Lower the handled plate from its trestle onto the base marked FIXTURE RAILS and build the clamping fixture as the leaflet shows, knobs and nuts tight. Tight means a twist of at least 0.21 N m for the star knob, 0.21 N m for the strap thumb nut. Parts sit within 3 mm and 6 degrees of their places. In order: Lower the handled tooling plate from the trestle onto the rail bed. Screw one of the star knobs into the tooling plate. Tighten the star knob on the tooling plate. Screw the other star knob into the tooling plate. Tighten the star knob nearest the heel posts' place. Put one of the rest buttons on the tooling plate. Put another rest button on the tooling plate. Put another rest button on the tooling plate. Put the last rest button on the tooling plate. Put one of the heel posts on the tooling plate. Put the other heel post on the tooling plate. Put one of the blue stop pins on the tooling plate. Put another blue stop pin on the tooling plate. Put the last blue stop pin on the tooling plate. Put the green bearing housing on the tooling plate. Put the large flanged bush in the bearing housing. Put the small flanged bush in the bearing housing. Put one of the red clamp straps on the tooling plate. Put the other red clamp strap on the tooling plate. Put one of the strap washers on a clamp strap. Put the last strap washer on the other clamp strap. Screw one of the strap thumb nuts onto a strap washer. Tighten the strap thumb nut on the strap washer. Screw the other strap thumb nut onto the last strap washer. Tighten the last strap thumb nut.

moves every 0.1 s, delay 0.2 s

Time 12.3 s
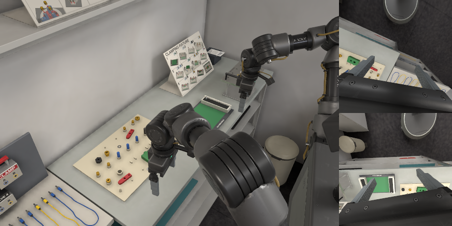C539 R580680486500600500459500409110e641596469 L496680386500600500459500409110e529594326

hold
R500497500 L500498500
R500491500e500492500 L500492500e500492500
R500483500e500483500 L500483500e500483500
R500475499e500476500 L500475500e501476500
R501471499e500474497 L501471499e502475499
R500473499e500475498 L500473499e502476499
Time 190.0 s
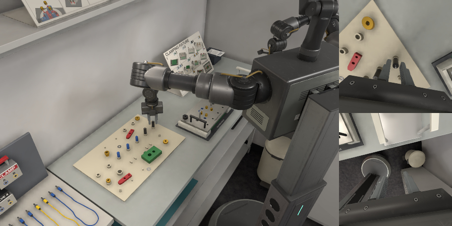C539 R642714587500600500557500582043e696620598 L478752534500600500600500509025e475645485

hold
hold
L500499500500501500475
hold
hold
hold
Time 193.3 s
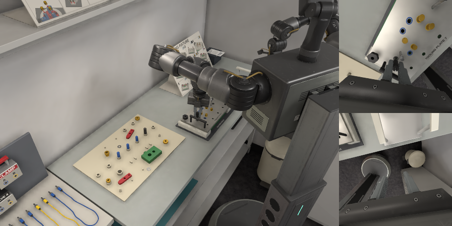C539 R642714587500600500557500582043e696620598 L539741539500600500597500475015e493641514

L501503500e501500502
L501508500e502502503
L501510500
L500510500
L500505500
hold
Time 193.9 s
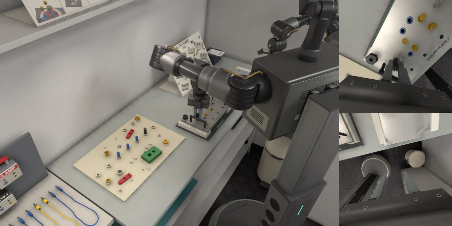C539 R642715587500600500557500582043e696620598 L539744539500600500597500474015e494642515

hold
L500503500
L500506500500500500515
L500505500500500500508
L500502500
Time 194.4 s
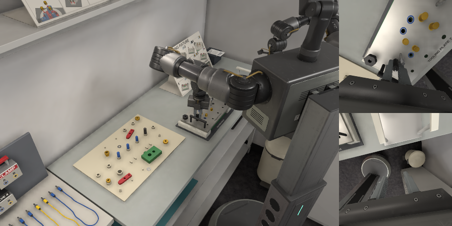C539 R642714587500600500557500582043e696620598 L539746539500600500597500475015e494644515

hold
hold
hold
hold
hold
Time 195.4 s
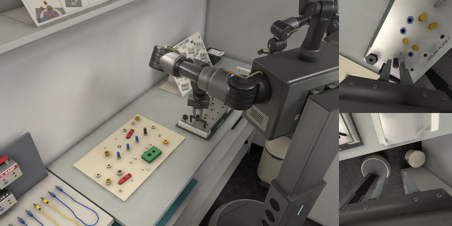C539 R642714587500600500557500582043e696620598 L539743539500600500597500475023e493643515

L471481492
L459491489500501500497
L449497487
L443501485e474497455
L444501485e478496457
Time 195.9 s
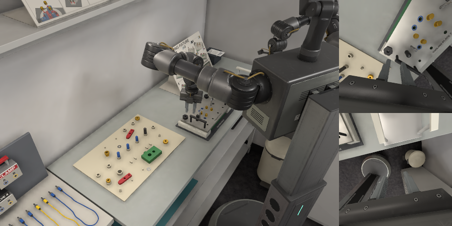C539 R642715587500600500557500582043e696620598 L526733536500600500597500474025e486634505

L444501485e481497458
L444501486
L444502485
L444501486e488509463
L444502485
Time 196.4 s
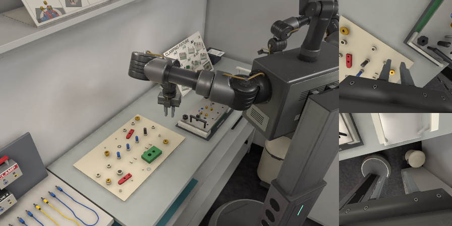C539 R642714587500600500557500582043e696620598 L498734529500600500596500474025e475633484

L446502485
L453504487
L464506491
L479510495
L490511498
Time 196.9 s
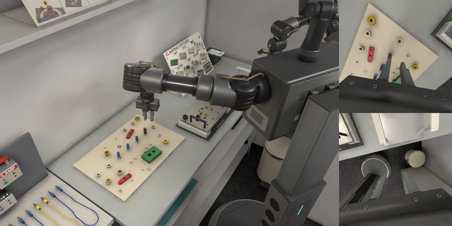C539 R642714587500600500557500582043e696620598 L472735522500600500596500474025e471637469

L498509499
hold
hold
hold
hold
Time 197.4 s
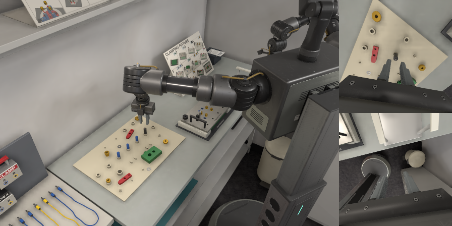C539 R642714587500600500557500582043e696620598 L468739521500600500596500474025e470639468

L500508500
L500517499
L500527498
L500531499
L500529500
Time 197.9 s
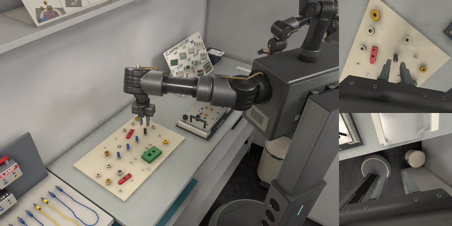C539 R642714587500600500557500582043e696620598 L468743521500600500596500474025e471640469

L501521501500500500500
L501511500
hold
L500500500
hold
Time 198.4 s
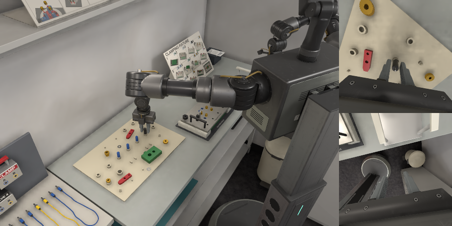C539 R642714587500600500557500582043e696620598 L468754521500600500597500474025e471647472

L500500500500500500475
L500500500
hold
hold
hold
hold
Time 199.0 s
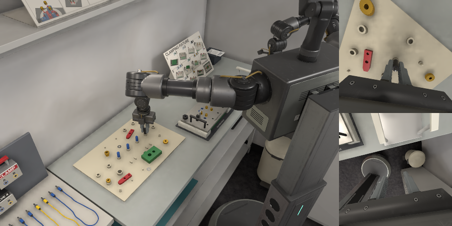C539 R642714587500600500557500582043e696620598 L468754521500600500597500474015e471647472

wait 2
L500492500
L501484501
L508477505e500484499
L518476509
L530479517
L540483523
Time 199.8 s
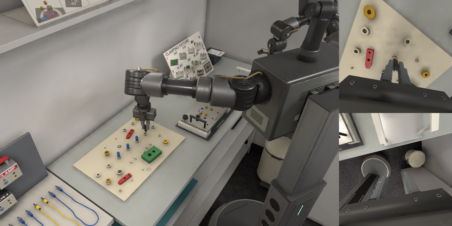C539 R642714587500600500557500582043e696620598 L470748522500600500597500474015e471644471

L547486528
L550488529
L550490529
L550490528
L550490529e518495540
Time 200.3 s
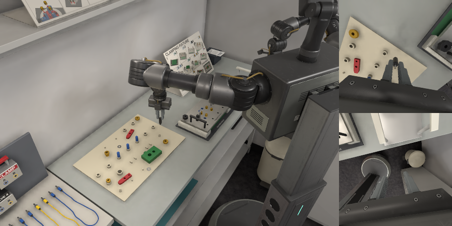C539 R642714587500600500557500582043e696620598 L491740534500600500596500474000e474640482

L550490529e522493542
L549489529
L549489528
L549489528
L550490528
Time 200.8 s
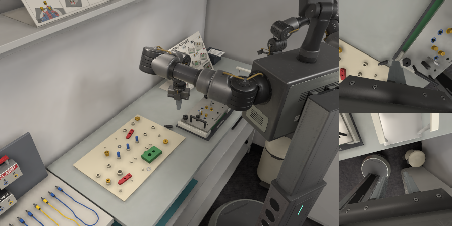C539 R642715587500600500557500582043e696621598 L515735548500600500597500474000e484638502

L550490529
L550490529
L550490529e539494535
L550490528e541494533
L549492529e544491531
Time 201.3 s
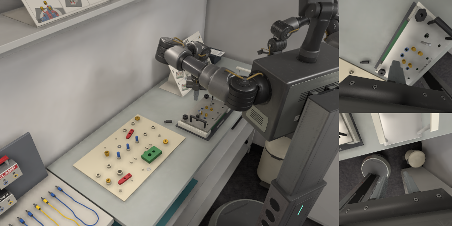C539 R642714587500600500557500582043e696620598 L540730562500600500597500474000e500636521

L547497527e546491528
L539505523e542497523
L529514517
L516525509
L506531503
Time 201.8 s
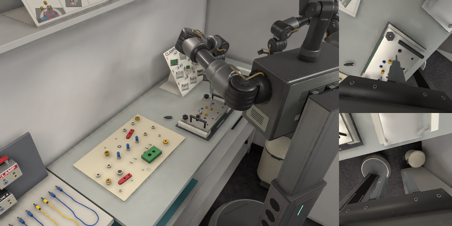C539 R642715587500600500557500582043e696620598 L562729575500600500597500474000e522633536

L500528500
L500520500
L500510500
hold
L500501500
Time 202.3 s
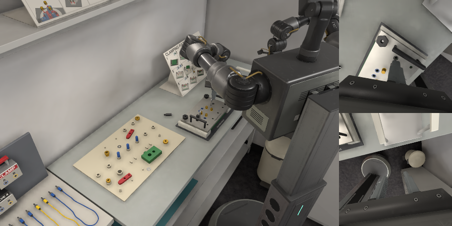C539 R642714587500600500557500582043e696620598 L565741577500600500597500474000e528642539

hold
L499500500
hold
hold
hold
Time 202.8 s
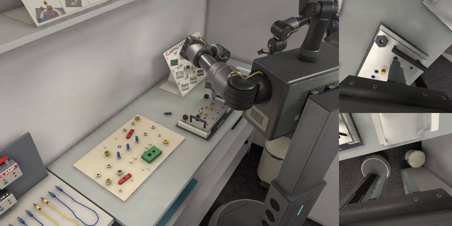C539 R642714587500600500557500582043e696620598 L565742577500600500597500474000e528643539

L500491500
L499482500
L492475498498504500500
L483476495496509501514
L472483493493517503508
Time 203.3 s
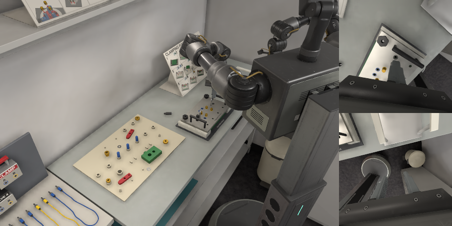C539 R642715587500600500557500582043e696620598 L565737577500600500596500473000e527641539

L463492491491523504510
L458499490489526506500
L456501491490526507500
L456502490490526508503
L456502491491526508507
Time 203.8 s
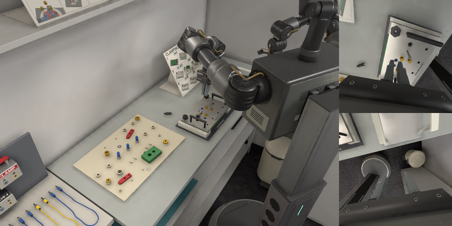C539 R642714587500600500557500582043e696620598 L549732573491599488582500443010e525633537

L456503491492526509500
L455505492493527510504
L457509493494527510500
L458514494495526511504
L462520495497526511500e493517499
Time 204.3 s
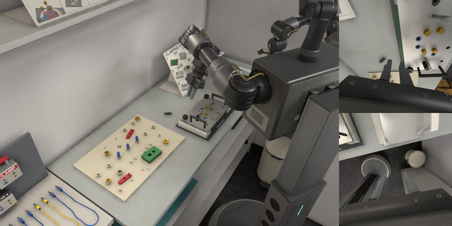C539 R642714587500600500557500582043e696620598 L527733569470594483549500413021e527630538

L466524496498525511500e488526497
L472528497498522510500e487531496
Re500501500 L477530497499517508500e490532496
L485525498500510505500e492527496
L491517499e492519495
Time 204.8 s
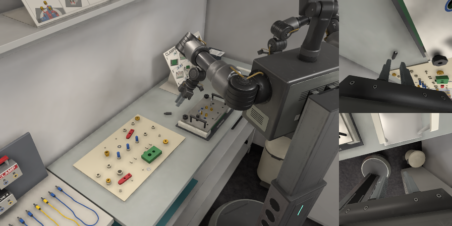C539 R642715587500600500557500582043e696620598 L510745567449586495509499400025e523639537

L496510499
L498504499
L500501500
hold
hold
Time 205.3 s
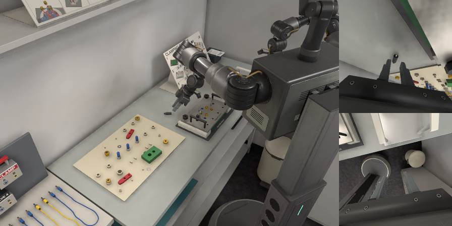C539 R642714587500600500557500582043e696620598 L506751567446584498503500400025e520648536

L496506500
L492513500e495513496
L488518499e491521493
L488519499
L489515499
L494510500e497509496
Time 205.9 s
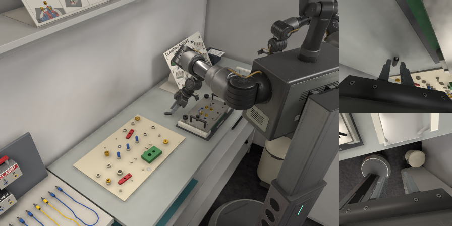C539 R642715587500600500557500582043e696620598 L503756567446584498504500400025e519652534

Le496508496
L500502499
hold
L499500500
hold
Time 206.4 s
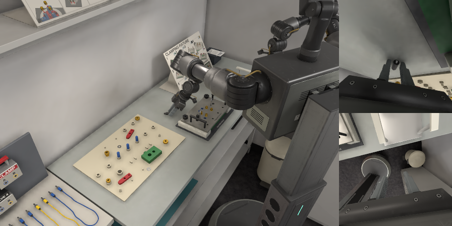C539 R642715587500600500557500582043e696620598 L501760566446584498503500400025e517657532

L500500500500500500475
hold
hold
hold
hold
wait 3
